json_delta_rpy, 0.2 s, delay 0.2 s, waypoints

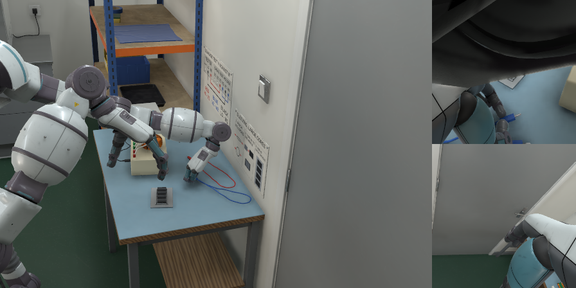R 656 -110 1304, 0 0 -100, 100 0 0, 119, tips 21 -14 152, 30 130 154, 6 130 154. L 602 591 821, -28 16 -95, 21 97 11, 0, tips 24 -44 133, 27 -69 136, 9 -54 82. Base. Camera 1094 -1122 1974, -19 86 -48, 97 24 4

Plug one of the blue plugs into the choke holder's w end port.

{"right": {"position": {"x": -0.9, "y": -0.5, "z": -0.2}, "thumb": {"thumb_x": -0.1, "thumb_y": 0.1, "thumb_z": 0.0}, "middle": {"middle_x": 0.0, "middle_y": -0.1, "middle_z": 0.0}}, "left": {"position": {"x": -31.0, "y": -9.7, "z": 45.6}, "rotation": {"roll": 3.3, "pitch": -2.8, "yaw": 17.7}, "grip": 0.01, "thumb": {"thumb_x": 2.4, "thumb_y": -9.8, "thumb_z": -3.9}, "index": {"index_x": 2.0, "index_y": 10.0, "index_z": -6.0}, "middle": {"middle_x": 0.0, "middle_y": 0.0, "middle_z": -2.7}}, "base": {"forward": -0.1, "left": -0.3, "turn_left": 0.0}}
